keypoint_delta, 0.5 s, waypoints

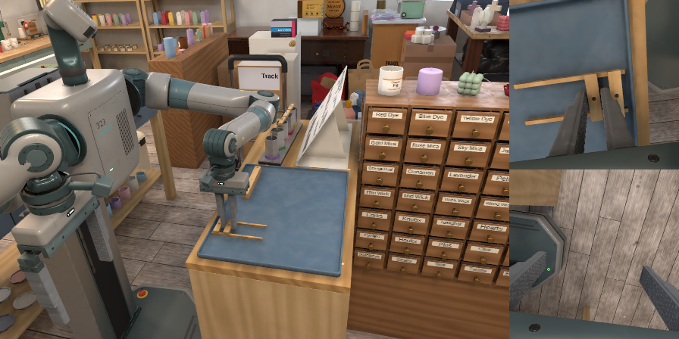R -318 477 465, 0 100 0, -18 0 -98, 128. L -113 686 878, 0 100 0, -97 0 24, 19. Camera 715, -3 50 86, 100 6 0

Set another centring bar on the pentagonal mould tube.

R500500500500500500500500500 L499502500520501496483501505
